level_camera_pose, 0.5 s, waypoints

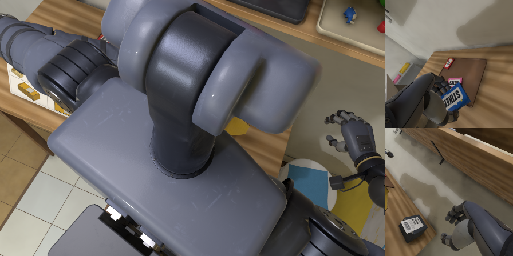R 430 703 315, -5 85 53, -8 -53 84, 30, tips 15 24 124, 21 69 125, 4 70 125, -12 70 122, -28 72 109. L -151 878 595, 0 100 1, 52 1 -85, 50, tips 15 -14 124, 21 -79 125, 4 -79 126, -13 -77 122, -27 -75 109. Base. Camera 1812, 7 91 40, 100 -8 0
R607676329495585553492447584030t500500500i500500500m500500500r500500500l500500500 L462719399500600501552501415050t500500500i500500500m500500500r500500500l500500500 B500500500

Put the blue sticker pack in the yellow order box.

R608676329r500501500l500499500 L471718367500600500516500401035t499486499i500508499m500505499r500502500
